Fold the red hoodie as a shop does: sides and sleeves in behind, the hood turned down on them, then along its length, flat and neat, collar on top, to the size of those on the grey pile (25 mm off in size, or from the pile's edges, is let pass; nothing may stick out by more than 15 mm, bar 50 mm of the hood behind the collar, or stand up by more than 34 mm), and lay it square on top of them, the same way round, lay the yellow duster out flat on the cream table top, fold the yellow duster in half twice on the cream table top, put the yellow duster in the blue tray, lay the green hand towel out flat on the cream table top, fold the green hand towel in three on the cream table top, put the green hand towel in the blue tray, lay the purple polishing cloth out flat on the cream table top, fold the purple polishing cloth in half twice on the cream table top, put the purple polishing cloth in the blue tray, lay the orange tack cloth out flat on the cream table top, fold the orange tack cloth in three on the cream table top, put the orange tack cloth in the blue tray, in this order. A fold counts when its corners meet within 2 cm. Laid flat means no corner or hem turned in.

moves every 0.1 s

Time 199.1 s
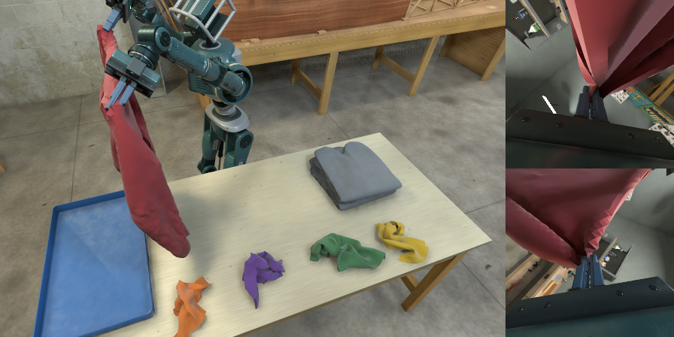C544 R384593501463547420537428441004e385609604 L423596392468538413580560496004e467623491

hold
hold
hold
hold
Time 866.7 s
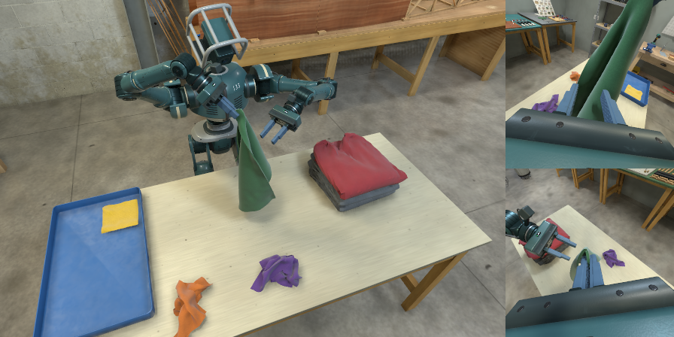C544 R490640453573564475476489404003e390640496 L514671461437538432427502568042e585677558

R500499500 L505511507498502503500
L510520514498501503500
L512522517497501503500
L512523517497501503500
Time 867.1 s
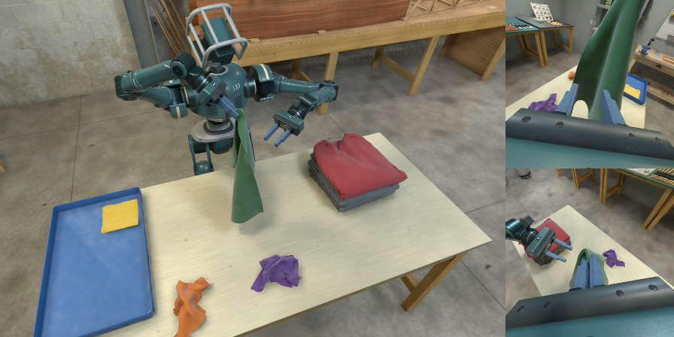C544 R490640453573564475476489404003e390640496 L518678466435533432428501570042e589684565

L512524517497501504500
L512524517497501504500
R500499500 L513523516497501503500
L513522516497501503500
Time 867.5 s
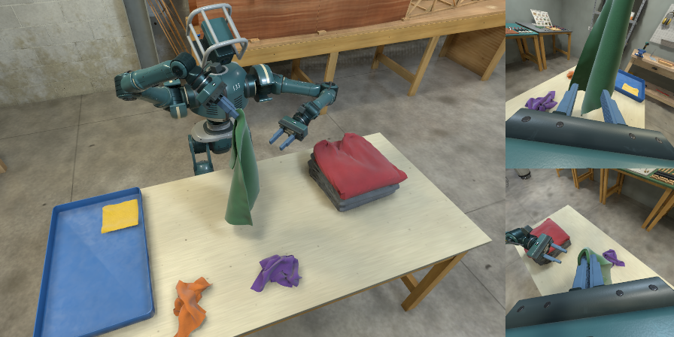C544 R490640452573564475476490404003e390640496 L524690474432525431429501570042e593692577

L512523516498502503500
L511524517498502504500
R500499500 L511524517497501504500
L511522514497501503500
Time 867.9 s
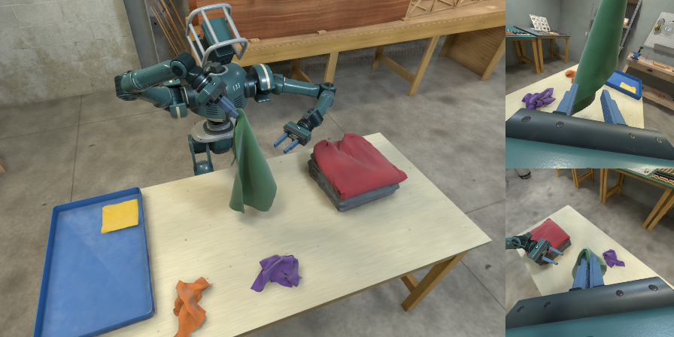C544 R490640452573564475476490404003e390640496 L529700482430519431430500572042e593699588

L506513508
L502504502
L500500500500500500500
L500500500
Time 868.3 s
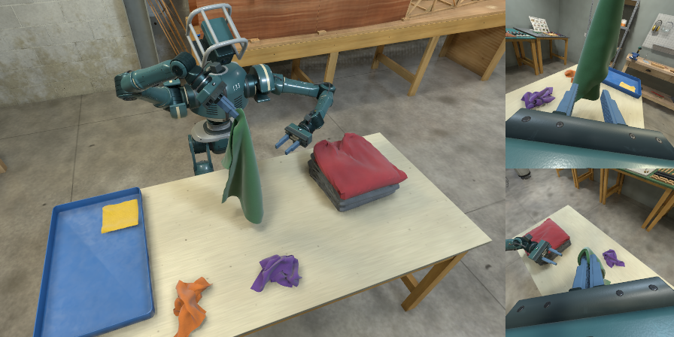C544 R490640452573564475476489404003e390639496 L530702483429517432431500572042e593701591

hold
hold
hold
hold
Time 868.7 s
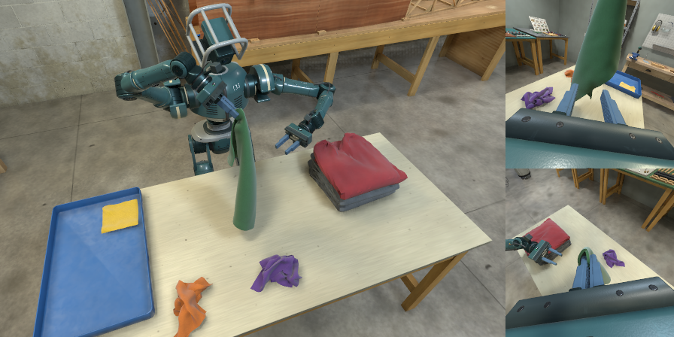C544 R490640453573564475476489404003e390639496 L530702483429518432431500572042e593701591

hold
hold
hold
hold
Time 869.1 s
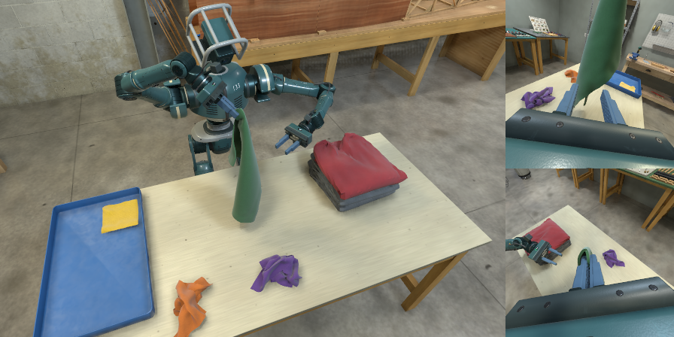C544 R490640453573564475476489404003e390639496 L530702483429518432431500572042e593701591

hold
hold
hold
hold
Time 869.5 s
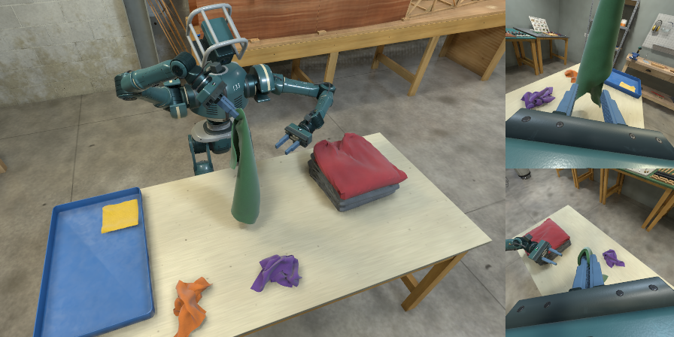C544 R490640453573564475476489404003e390639496 L530702483429518432431500572042e593701591

hold
hold
hold
hold
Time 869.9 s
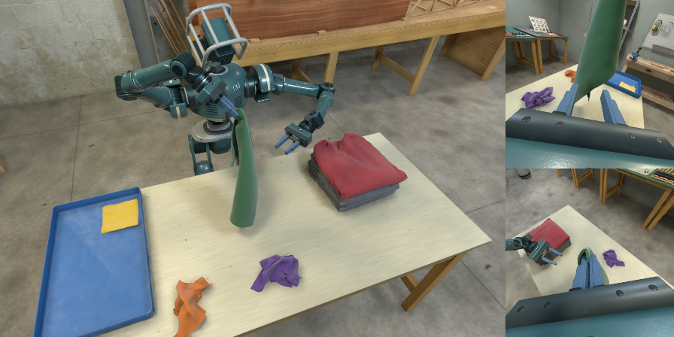C544 R490640453573564475476489404003e390639496 L530702483429518432431500572042e593701591

hold
hold
hold
hold
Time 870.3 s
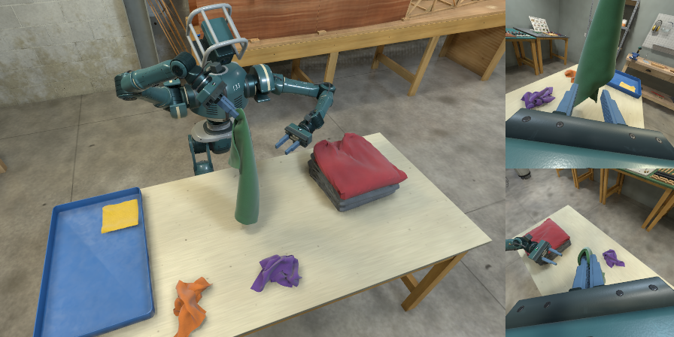C544 R490640453573564475476489404003e390639496 L530702483429518432431500572042e593701591

hold
hold
hold
hold
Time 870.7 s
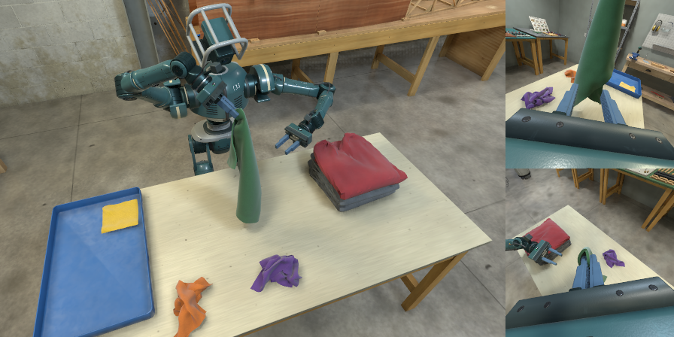C544 R490640453573564475476489404003e390639496 L530702483429518432431500572042e593701591

hold
hold
hold
hold
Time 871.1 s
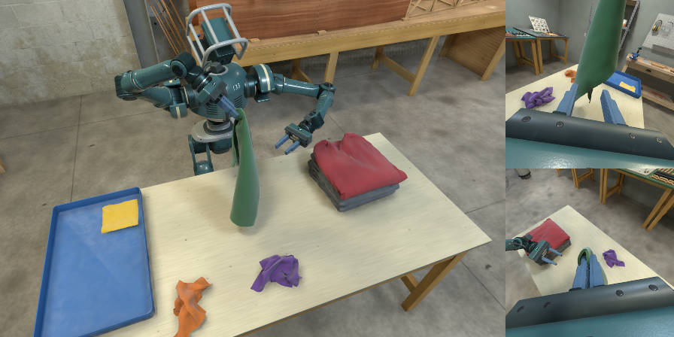C544 R490640453573564475476489404003e390639496 L530702483429518432431500572042e593701591

hold
hold
hold
hold
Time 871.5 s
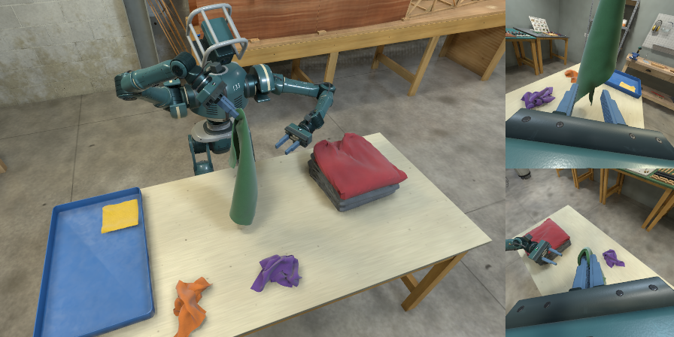C544 R490640453573564475476489404003e390639496 L530702483429518432431500572042e593701591

hold
hold
hold
hold
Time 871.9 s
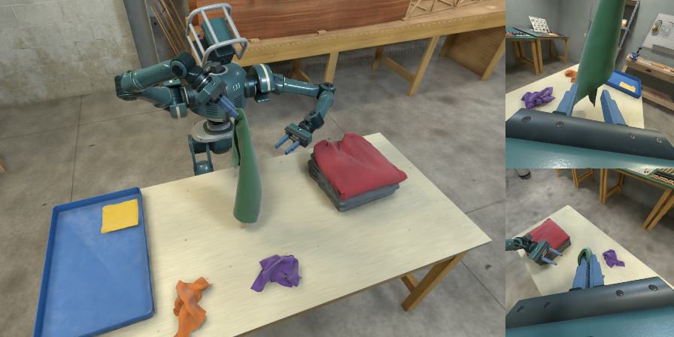C544 R490640453573564475476489404003e390639496 L530702483429518432431500572042e593701591

hold
hold
hold
hold
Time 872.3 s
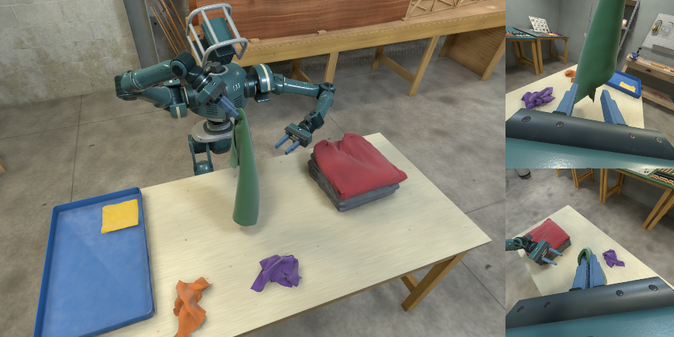C544 R490640453573564475476489404003e390639496 L530702483429518432431500572042e593701591

hold
hold
hold
hold
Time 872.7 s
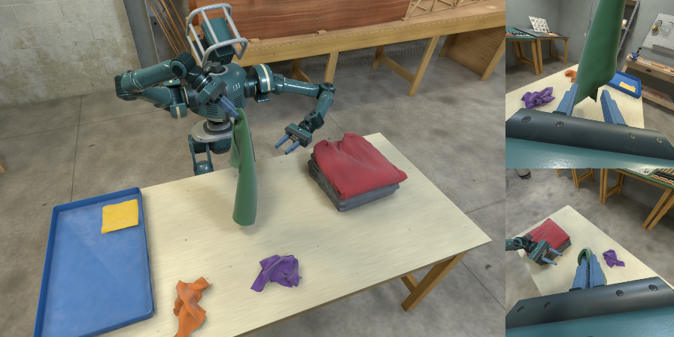C544 R490640453573564475476489404003e390639496 L530702483429518432431500572042e593701591

hold
hold
hold
hold
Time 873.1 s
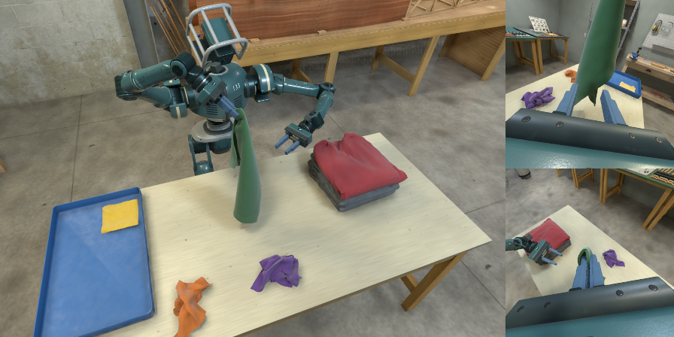C544 R490640453573564475476489404003e390639496 L530702483429518432431500572042e593701591

hold
hold
hold
hold
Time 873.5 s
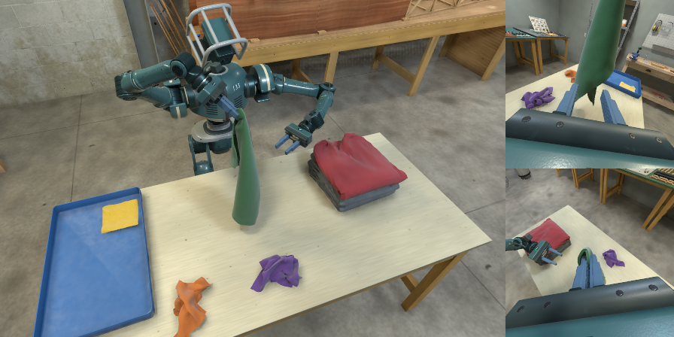C544 R490640453573564475476489404003e390639496 L530702483429518432431500572042e593701591

hold
hold
hold
hold
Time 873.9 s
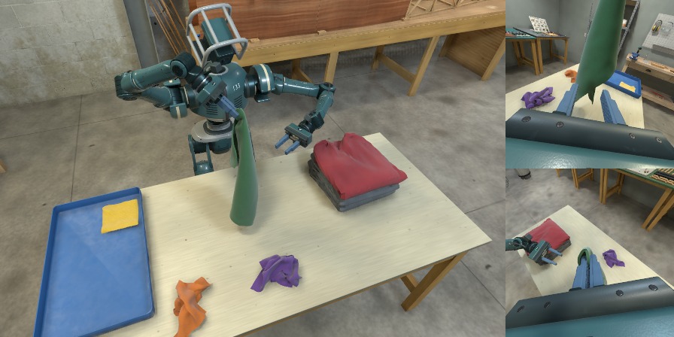C544 R490640453573564475476489404003e390639496 L530702483429518432431500572042e593701591

hold
hold
hold
hold
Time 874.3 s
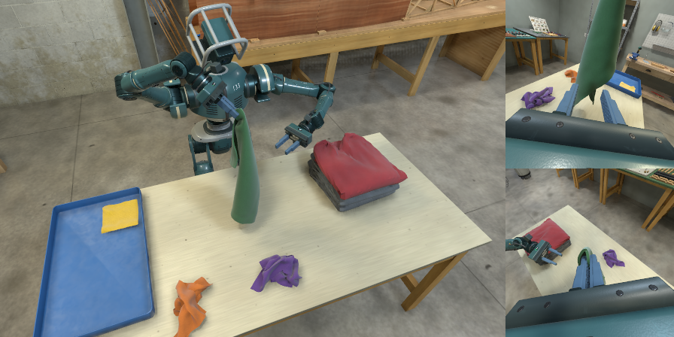C544 R490640453573564475476489404003e390639496 L530702483429518432431500572042e593701591

hold
hold
hold
hold
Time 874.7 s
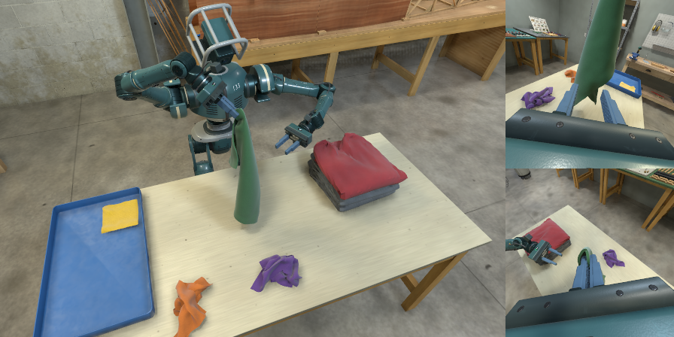C544 R490640453573564475476489404003e390639496 L530702483429518432431500572042e593701591

hold
hold
hold
hold
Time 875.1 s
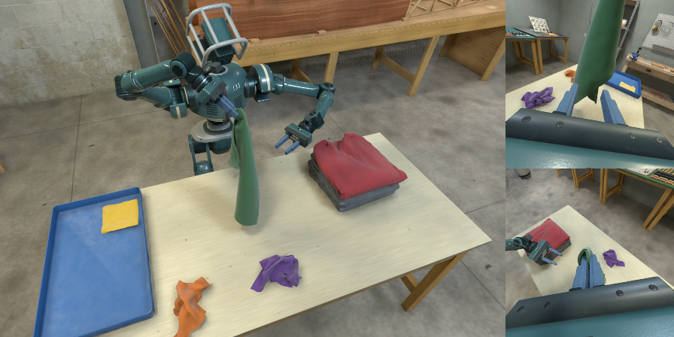C544 R490640453573564475476489404003e390639496 L530702483429518432431500572042e593701591

hold
hold
hold
hold
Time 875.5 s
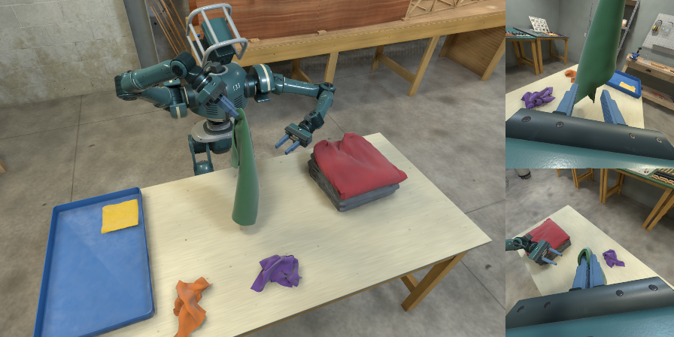C544 R490640453573564475476489404003e390639496 L530702483429518432431500572042e593701591

hold
hold
hold
hold
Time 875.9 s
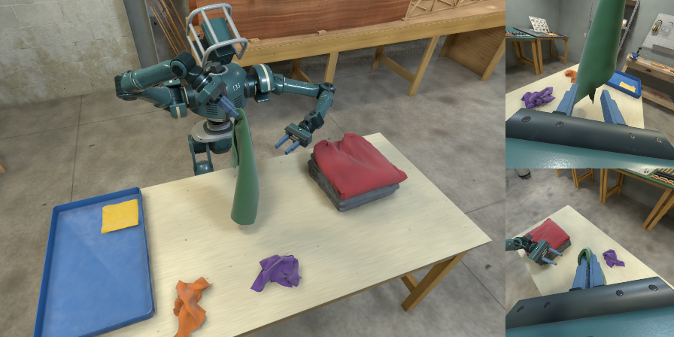C544 R490640453573564475476489404003e390639496 L530702483429518432431500572042e593701591

hold
hold
hold
hold
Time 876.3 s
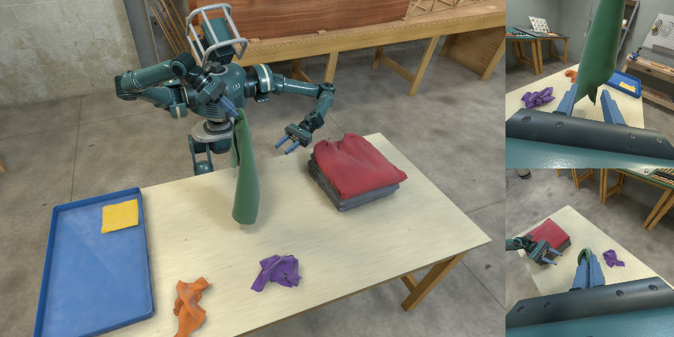C544 R490640453573564475476489404003e390639496 L530702483429518432431500572042e593701591

hold
hold
hold
hold
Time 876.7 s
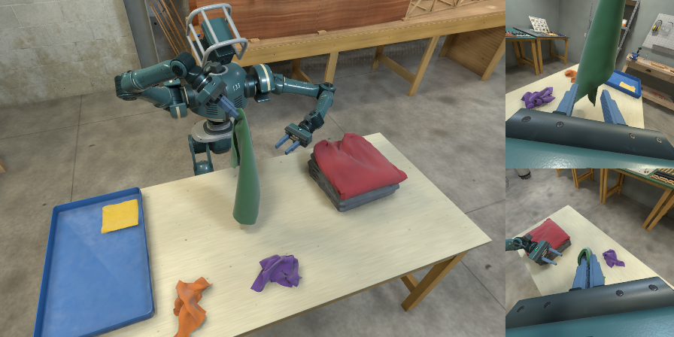C544 R490640453573564475476489404003e390639496 L530702483429518432431500572042e593701591

hold
hold
hold
hold
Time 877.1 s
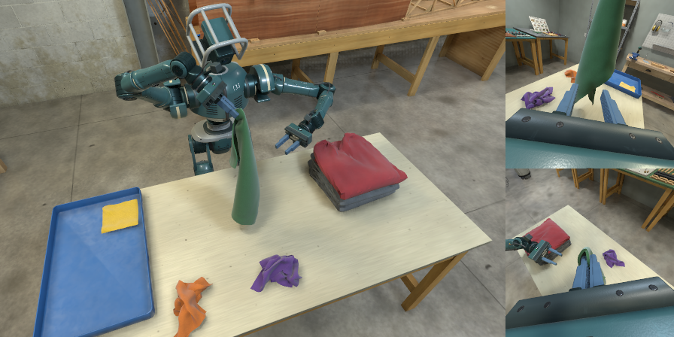C544 R490640453573564475476489404003e390639496 L530702483429518432431500572042e593701591

hold
R499500501494496503500 L501500500500501500500
R499500502489491505500 L502499499500502500500
R500501502488489505500 L502499499500502500500
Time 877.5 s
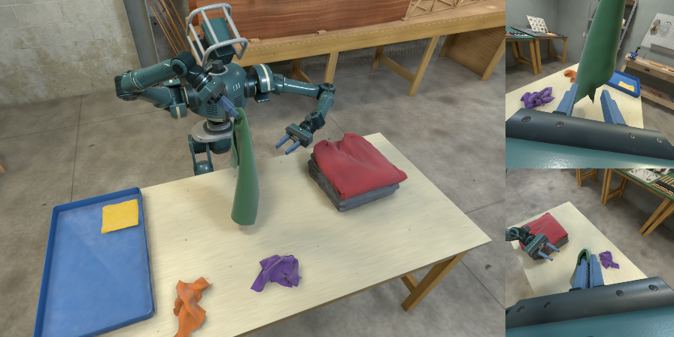C544 R490639453572565474485478404003e390640496 L531702483428518433432500573042e593701591

R499502502488489506500 L502498499500502501500
R499501502488489506500 L503498498500502501500
R500500502488489505500 L503499498500502500500
R500500502488489505500 L503499498
